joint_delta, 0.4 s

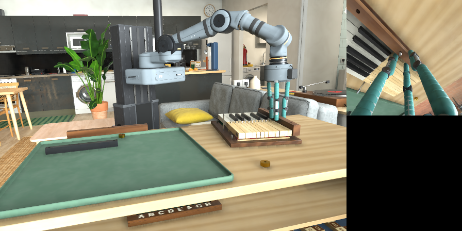R joints 2 -13 67 52 -21 69 34, 718 86 72, 4 -2 -100, 66 75 1, 36. Torso joints 790. Base. Camera 1149 -894 303, -71 68 -21, 70 72 -4

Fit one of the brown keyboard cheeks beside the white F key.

R500501506497503499499491 B500500500
